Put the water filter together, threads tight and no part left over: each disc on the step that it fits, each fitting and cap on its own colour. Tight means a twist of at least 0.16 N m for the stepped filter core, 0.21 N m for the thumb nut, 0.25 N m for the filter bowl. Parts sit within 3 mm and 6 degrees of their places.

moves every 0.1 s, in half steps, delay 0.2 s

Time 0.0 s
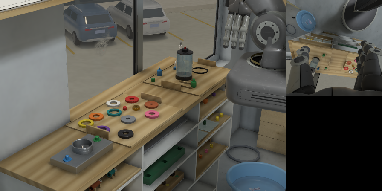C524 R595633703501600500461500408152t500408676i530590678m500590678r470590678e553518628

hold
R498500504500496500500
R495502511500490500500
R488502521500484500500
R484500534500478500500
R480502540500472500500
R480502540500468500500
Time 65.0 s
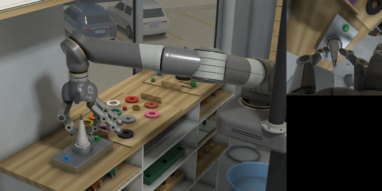C524 R452679590500600501600500505032t500471676i530625657m500526678r470625657e549619577

R500500500500442500500
R502500500500442500500
R502498502500442500500
R500498502500442500500
R500500500498442500500
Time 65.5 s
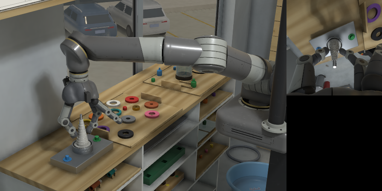C524 R452679590500600501581500559032t500471676i530625657m500526678r470625657e549612581

R500500500500442500500
R500498500500440500500
R500498500500440500500
R500500502500442500500
R500500500500442500500
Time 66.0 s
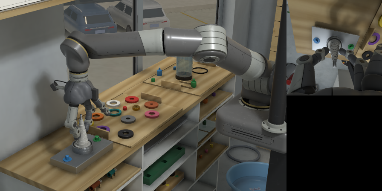C524 R451679591500600500535500594032t500471676i530625657m500526678r470625657e549605585

R502500500500442500500
R502498500498442500500
R500498500498442500500
R500498502500442500500
R500500502500442500500
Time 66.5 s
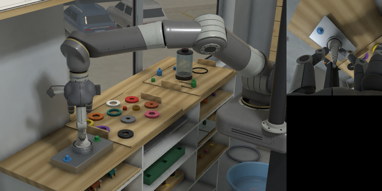C524 R451679591500600499473500596032t500471676i530625657m500526678r470625657e549598592

R500500500500450500500
R498500502500474500500
R500498500
hold
hold
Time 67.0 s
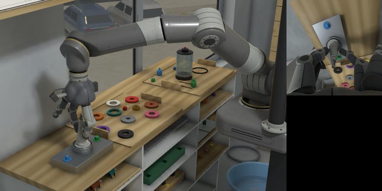C524 R450679591500600499441500581032t500471676i530625657m500526678r470625657e548596595

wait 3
Rt500506499m500496500
hold
Rt500506500
R500500500t500500499m500496500
R500500500t500501500m500499500
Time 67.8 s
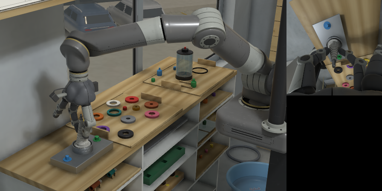C524 R450679590500600499442500581026t500474676i530625657m500523678r470625657e548596595

Rt500504498i500498501m500494498r500498501
Rt500508498i500494505m500490497r500494505
Rt500508497i500491508m500489496r500492506
Rt500508498i500492506r500492506
Ri500494505r500492506
Ri500495504r500492505
